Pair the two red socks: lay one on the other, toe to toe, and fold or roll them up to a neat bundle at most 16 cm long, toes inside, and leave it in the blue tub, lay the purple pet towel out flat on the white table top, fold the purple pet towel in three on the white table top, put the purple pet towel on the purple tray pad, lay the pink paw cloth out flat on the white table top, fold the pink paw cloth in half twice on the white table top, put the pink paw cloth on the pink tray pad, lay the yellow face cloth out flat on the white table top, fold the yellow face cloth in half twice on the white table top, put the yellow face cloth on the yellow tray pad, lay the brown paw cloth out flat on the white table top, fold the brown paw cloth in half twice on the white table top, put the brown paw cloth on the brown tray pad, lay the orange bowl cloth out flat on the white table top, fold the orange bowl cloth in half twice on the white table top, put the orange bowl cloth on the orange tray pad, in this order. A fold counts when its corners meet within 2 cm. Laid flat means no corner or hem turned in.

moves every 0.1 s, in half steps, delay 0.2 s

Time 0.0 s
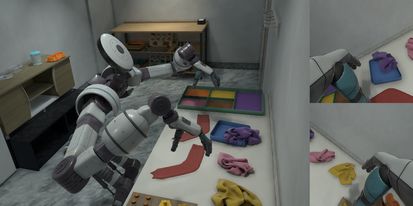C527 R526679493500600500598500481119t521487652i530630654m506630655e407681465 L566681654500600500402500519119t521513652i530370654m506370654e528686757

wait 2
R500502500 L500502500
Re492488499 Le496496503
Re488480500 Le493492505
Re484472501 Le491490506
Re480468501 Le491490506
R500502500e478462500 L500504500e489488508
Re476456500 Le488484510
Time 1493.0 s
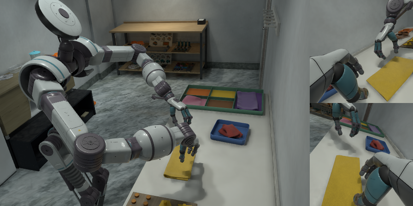C527 R526733553484598508558503581062t521517653i530599654m505599654e428658467 L520721614513592464424533556046t521475653i530409655m506409655e452651752

R484510533498478490500t500497500i500503500m500503500 L428518517494500477500t500503500i500497500m500497500e433534534
R484514533498478490500t500494500i500506500m500505500 L426522517494500479500m500498500e440526529
R485516529498478488500t500498500i500502500m500501500 L424524517492500477500t500502500e442522526
R484518525498476488500t500497500i500503500m500503500 L422530518492500477500t500502500i500498500m500498500
R487516520498476488500t500500501i500500501m501500500 L420532516494500475500t500501500i500499500m500499500e440530519
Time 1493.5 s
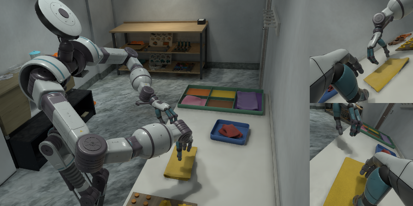C527 R522736562494600503540500592072t521512653i530604654m505604654e429661469 L501725618532585458433552553053t521478653i530405655m506405655e435658760

R492520514499482492500t500496500i500504500m500504500 L419538514494500477500t500502500i500498500m500498500
R497526507499490496500t501500500i500499500m500501500 L421544512495500481500i500499500m500499500
R500528500t500497500i500503500m500504500 L426552507495500485500t500502500
R500526498t500494500i500506500m500506500e501506504 L433556500496500487500
R500524498t500491500i500510500m500509500 L447552497496500489500
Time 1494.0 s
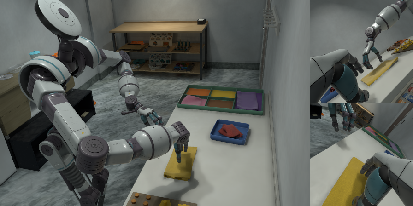C527 R520741565500600502527498596076t522510653i530606655m506606654e429664471 L481733621547575453444566550056t521480653i530404655m505403655e421666764

R502520500t500492500i500508500m500508500 L460542495497500492500e488530490
R500518500 L477524498499500496500
R500516500 L492510499
R500514500
R500512500
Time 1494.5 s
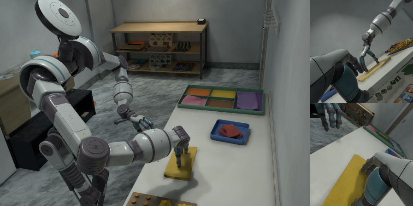C527 R520747564500600502527498596096t521500653i530616655m506616654e429666472 L472742620552571452449571549057t521481653i530404655m505403655e418672762

R500508500
R500506500
R500506500
hold
hold
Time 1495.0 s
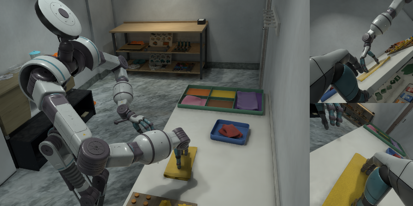C527 R520749565500600502527498596096t521500653i530616655m506616654e429667473 L472742620552571452449571549057t521481653i530404655m505403655e418672762

R500502500
hold
L502500500
Rt501500500
L502500500
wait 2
R500502500500502500500m500499500
R500502500500504500500
R498502500500506500500
R498502500500510500500i499500499
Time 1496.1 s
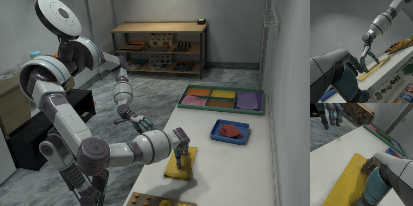C527 R520749565500600502529498596096t521500653i530616655m506616654e429667473 L472742620552571452449571549057t521481653i530404655m505403655e418672762

R498502500500514500500
R498502500500516500500
R496502501500518500500t501501500m500500501
R496504501500522500500e490492488
R496502501500524498500i501500501
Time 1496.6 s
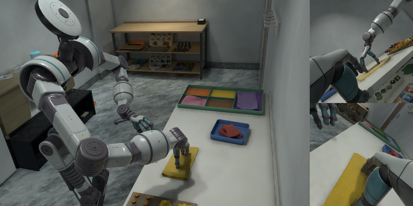C527 R520749565500600501540499592096t521500653i529616654m506616654e427667471 L473742620552571452449571549057t521481653i530404655m505403655e418672762

R496502501500526498500
R492504501500528500500
R492502501500530500500
R492504501500532500500m500499500
R490504502500534500500
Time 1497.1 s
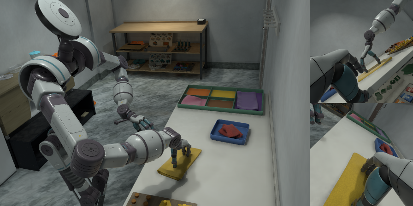C527 R518749565501600501561499579096t521500653i530616655m506616655e423666468 L472742620552571452449571549057t521481653i530404655m505403655e418672762

R490504502500534500500t501499500m499499499
R490504502500534500500
R488504502500536500500e482526501
R488502502498536500500
R488504502498536500500t501500501
